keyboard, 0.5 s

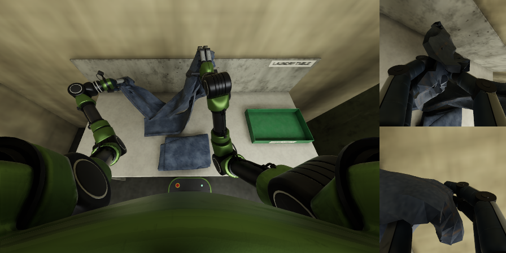R 51 350 538, -15 -15 98, 6 -99 -14, 0, tips 0 -6 141, 12 9 145, -12 10 145. L -401 590 595, 41 62 67, 80 -60 7, 0, tips 0 7 141, 12 -10 145, -12 -9 145. Base. Head 0 63. Camera 984, 0 89 45, 100 0 0

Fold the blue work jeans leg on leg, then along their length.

R> d15 r38 w9 i6 e1 l11 L> d2 f111 s22 k12 q3 l1
